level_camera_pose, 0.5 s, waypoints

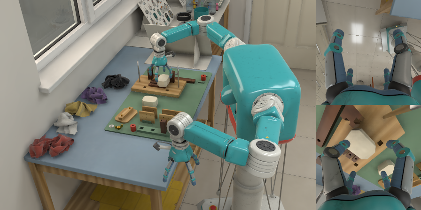R -48 1101 1895, 0 100 0, -35 0 -94, 104, tips 0 -59 123, 58 0 123, 0 58 123, -59 0 123. L 29 1005 1024, 0 100 0, -54 0 84, 126, tips 0 73 123, 73 0 123, 0 -73 123, -73 0 123. Base. Camera 1224, -3 57 82, 100 6 0
R488775724500600500465500406104t500500500i500500500m500500500r500500500 L507751506500600500446500584126t500500500i500500500m500500500r500500500 B500500500

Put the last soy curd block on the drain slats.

R481776711500600500419500442104
